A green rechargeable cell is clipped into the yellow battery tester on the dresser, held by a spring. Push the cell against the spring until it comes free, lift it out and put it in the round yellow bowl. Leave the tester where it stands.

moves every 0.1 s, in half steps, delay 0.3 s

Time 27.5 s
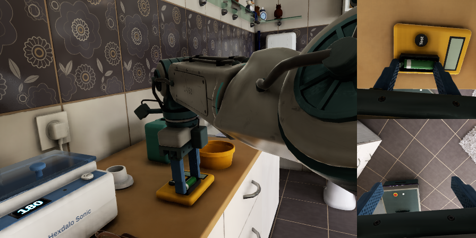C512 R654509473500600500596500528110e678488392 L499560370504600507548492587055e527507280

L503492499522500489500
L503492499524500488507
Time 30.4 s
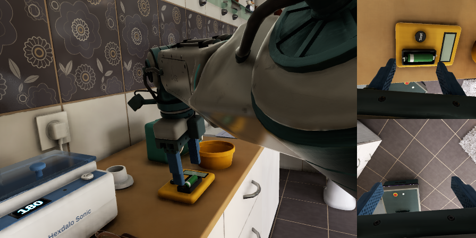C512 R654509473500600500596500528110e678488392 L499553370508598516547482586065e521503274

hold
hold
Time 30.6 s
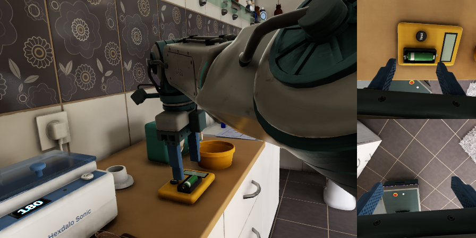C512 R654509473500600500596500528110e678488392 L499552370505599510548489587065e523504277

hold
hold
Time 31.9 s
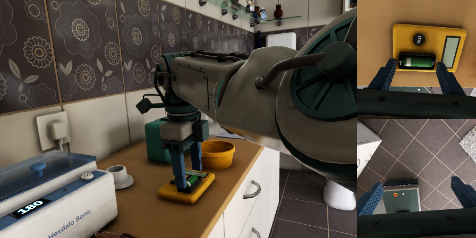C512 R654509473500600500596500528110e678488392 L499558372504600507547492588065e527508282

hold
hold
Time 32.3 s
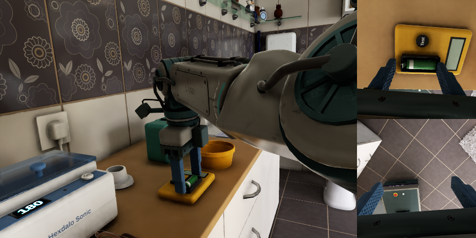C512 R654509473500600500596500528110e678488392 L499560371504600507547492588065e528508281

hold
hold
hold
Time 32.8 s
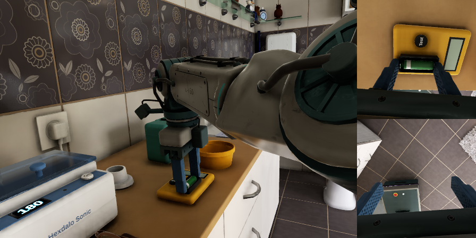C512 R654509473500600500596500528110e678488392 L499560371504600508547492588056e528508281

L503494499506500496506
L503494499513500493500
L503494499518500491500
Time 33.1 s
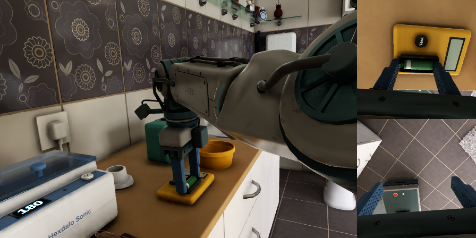C512 R654509473500600500596500528110e678488392 L499560371504600508547492588055e528508281

L503492499522500489500
L503492499524500488500
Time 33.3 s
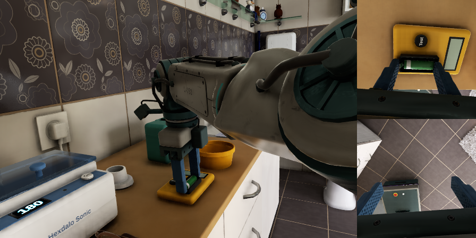C512 R654509473500600500596500528110e678488392 L499560371505599509547489588055e527508280

L501492498524500488500
L501492498524500488500
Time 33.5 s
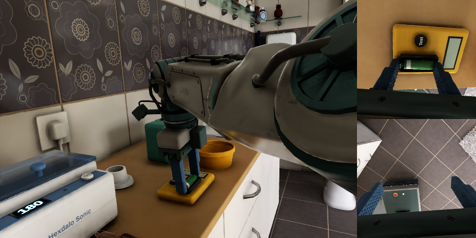C512 R654509473500600500596500528110e678488392 L499560371508599514547484587055e526506278

L501492498522500489500
L503494499518498491500
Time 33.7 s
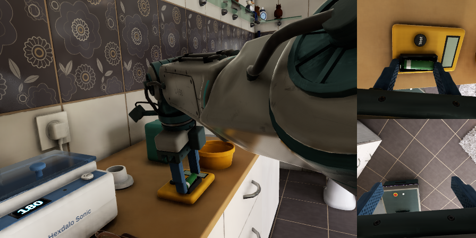C512 R654509473500600500596500528110e678488392 L499559371511597521546476586055e524505275

hold
hold
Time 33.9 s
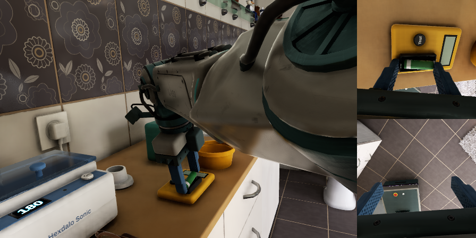C512 R654509473500600500596500528110e678488392 L499559371514595527545469584055e522503271

L503498499503500499500
hold
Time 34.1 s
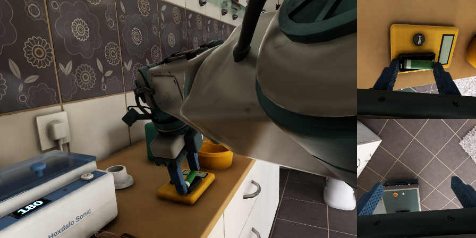C512 R654509473500600500596500528110e678488392 L499558371517593532544464582056e520501268

hold
hold
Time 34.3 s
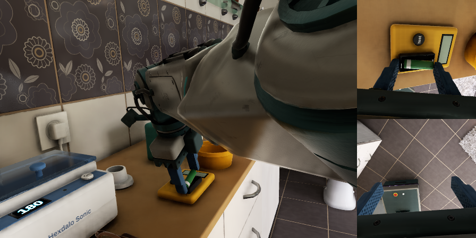C512 R654509473500600500596500528110e678488392 L499558371517593533543463582056e520501267

L503498499500500500515
L503498499500500500511
hold
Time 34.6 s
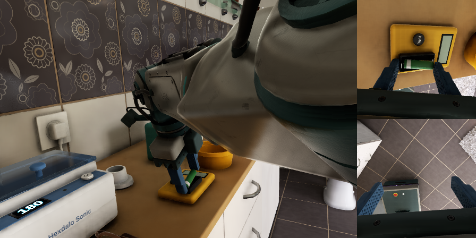C512 R654509473500600500596500528110e678488392 L499558371517593533543462582056e520501267

hold
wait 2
L501492498499504502500
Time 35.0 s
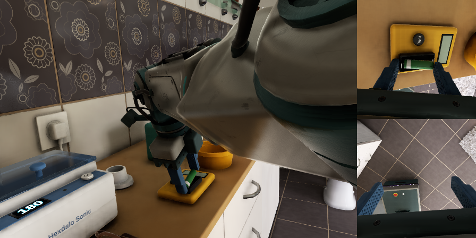C512 R654509473500600500596500528110e678488392 L499558371517593533543462582056e520501267

L503486499496512503500
L504480500492530507496
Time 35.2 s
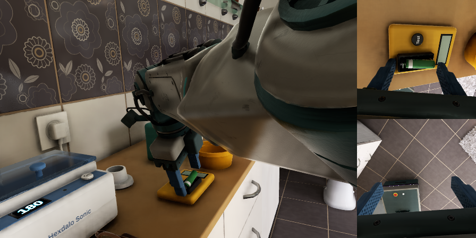C512 R654509473500600500596500528110e678488392 L499558371518593533543462582067e520501267

L506476501486556513500
L508478502483578520496
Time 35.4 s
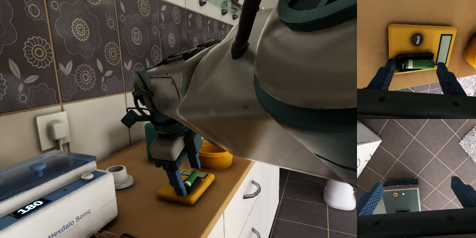C512 R654509473500600500596500528110e678488392 L499558371518593533544462582067e520501267

L507480504480594526500
L509484505481600528492
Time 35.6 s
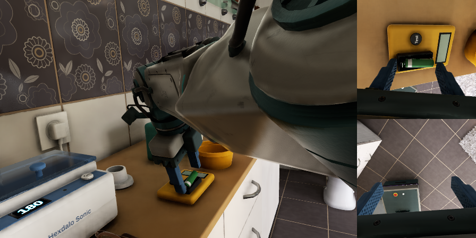C512 R654509473500600500596500528110e678488392 L499557371518593531549464580063e520501269

L506488505485604528500
L506490505489606526491
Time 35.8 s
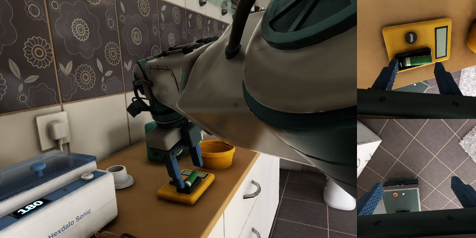C512 R654509473500600500596500528110e678488392 L499555371519595523565470570059e520502273

L507492508493606523500
L506494510496604521492
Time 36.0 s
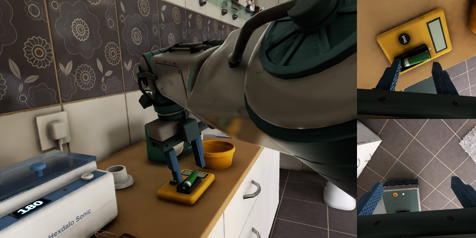C512 R654509473500600500596500528110e678488392 L500554372516598513584479551051e522504279

L505496512500600518500
L504498509500586513497
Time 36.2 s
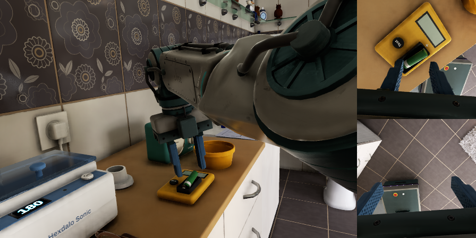C512 R654509473500600500596500528110e678488392 L500554372512599506596487525042e525506284

L504498506499566511500
L504498505499542506500
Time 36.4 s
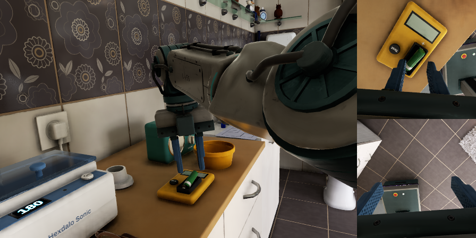C512 R654509473500600500596500528110e678488392 L501554373507600502600493496034e527507287

L504496502
hold
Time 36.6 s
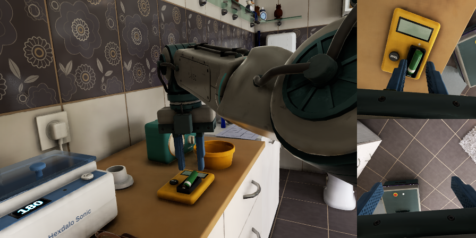C512 R654509473500600500596500528110e678488392 L501554374503600500595498470031e529509288

hold
hold
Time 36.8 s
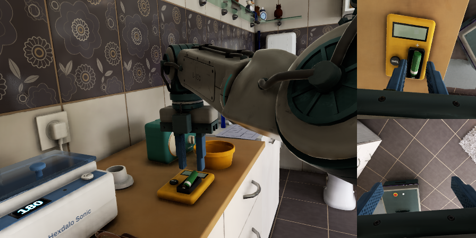C512 R654509473500600500596500528110e678488392 L501554375501600500590499456031e530509289

L502506496502502501503
L503514495502504501500
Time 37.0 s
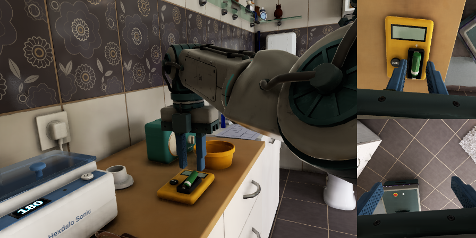C512 R654509473500600500596500528110e678488392 L501554375500600500588500453031e530509289

L504524493500506500500
L503526495
L504522497500502500503
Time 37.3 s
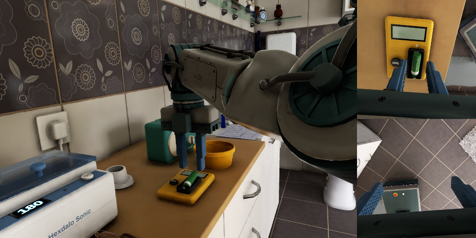C512 R654509473500600500596500528110e678488392 L501554375500600500588500453031e530509289

L503516499500500500503
L503508499500500500495
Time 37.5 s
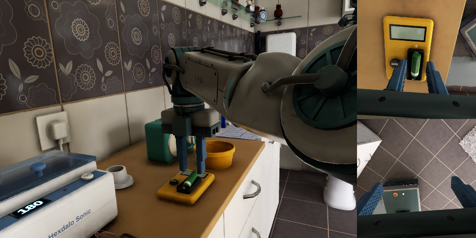C512 R654509473500600500596500528110e678488392 L501556374500600500587500451031e531510289

hold
hold
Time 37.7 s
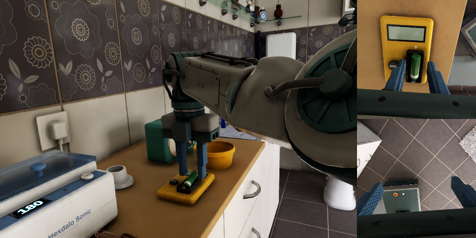C512 R654509473500600500596500528110e678488392 L501558374500600500587500451034e532510289

L503496499502500501475
hold
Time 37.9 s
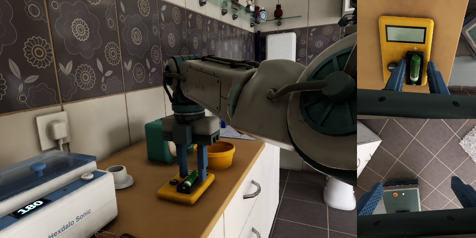C512 R654509473500600500596500528110e678488392 L501559374500600500587500451034e532511289

hold
L501496498
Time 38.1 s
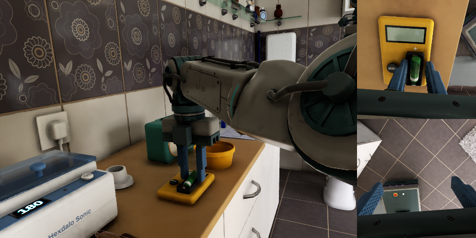C512 R654509473500600500596500528110e678488392 L501559374500600500587500451029e532511289

L501496498500500500495
L501490498
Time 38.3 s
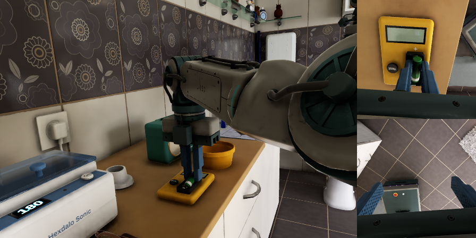C512 R654509473500600500596500528110e678488392 L501559374500600500587500451013e532511289

L503480499
L503462499
L503448499
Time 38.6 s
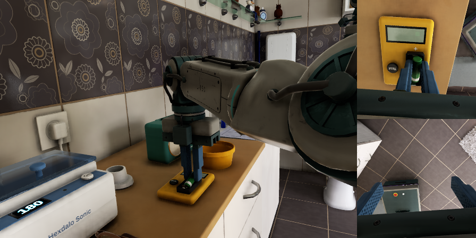C512 R654509473500600500596500528110e678488392 L501559374500600500587500451013e532511289

L506436505
L508434511
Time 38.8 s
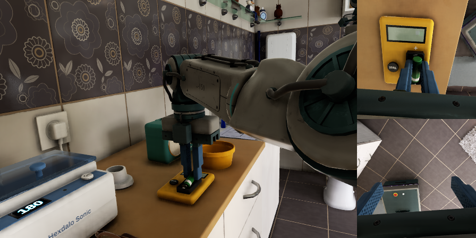C512 R654509473500600500596500528110e678488392 L501558374500600500587500451013e532510288

L510446516
L511462519
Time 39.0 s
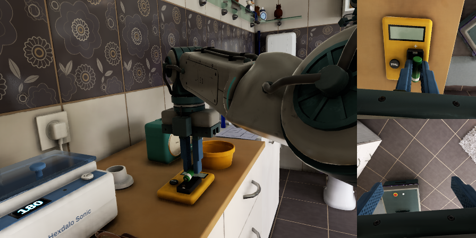C512 R654509473500600500596500528110e678488392 L501554374500600500587500451013e531510288

hold
hold
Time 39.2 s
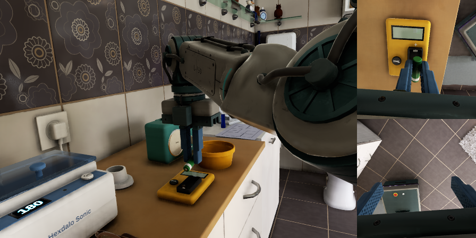C512 R654509473500600500596500528110e678488392 L502549375500600501587500451013e529509289

hold
hold
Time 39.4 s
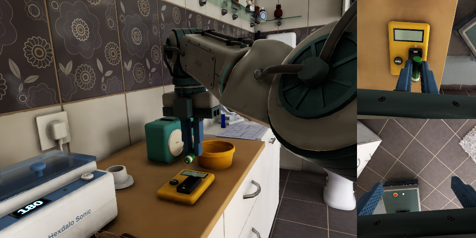C512 R654509473500600500596500528110e678488392 L502546377500600501587500451013e529508291

L507494513497500501500
L516490531495500504500
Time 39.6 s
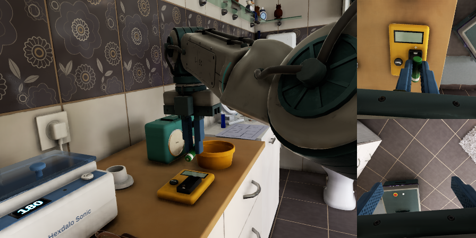C512 R654509473500600500596500528110e678488392 L503546377500600500587500451013e530509292

L530488560490500506500
L541486582487500507500
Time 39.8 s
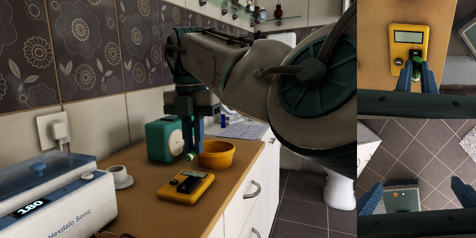C512 R654509473500600500596500528110e678488392 L503546377500600500587500451013e530509292

L549490602485500508500
L552492608484500510500
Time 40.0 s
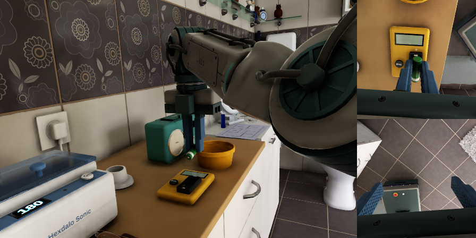C512 R654509473500600500596500528110e678488392 L504545380499600499587500451013e531509295

L554500609486502511500
L552504605486502511500
